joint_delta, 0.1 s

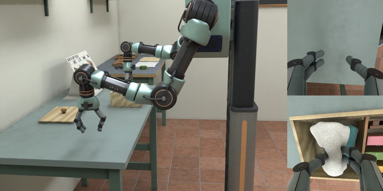R joints 17 44 77 48 -98 82, 480 -506 103, 0 10 -99, -1 -99 -10, 24, tips 0 -21 146, 12 21 147, -12 20 147. L joints 19 0 91 11 -110 4, 512 197 85, -1 -17 -98, -100 -1 1, 50, tips 0 34 146, 12 -33 147, -12 -33 147. Torso joints 800. Base. Camera 110 1551 563, 13 -96 -24, -99 -13 -2

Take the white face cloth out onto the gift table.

R503502510503489508497t500502500i500498500m500499500 L500500500500500500499t500501500i500500500m500500500 B500500500
